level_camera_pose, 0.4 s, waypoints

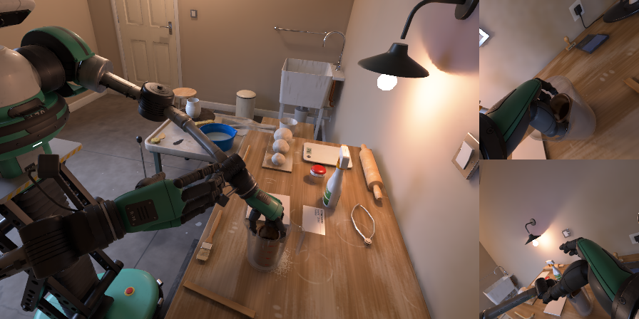R -77 296 392, 32 22 92, 91 -34 -23, 96, tips 15 -12 123, 21 106 124, 4 106 125, -13 107 122, -28 104 102. L 114 587 510, 12 99 -7, -92 13 36, 42, tips 15 -9 124, 15 -86 125, 6 -45 62, -10 -43 56, -22 -42 51. Camera 684, 3 55 83, 100 -6 0
R481574348532522592591466477096t500500500i500500500m500500500r500500500l500500500 L528647378512599493408513536042t500500500i500500500m500500500r500500500l500500500

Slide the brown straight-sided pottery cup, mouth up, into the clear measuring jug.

L529647378512599493408513536045t500503500i500498500r500501500l501502501
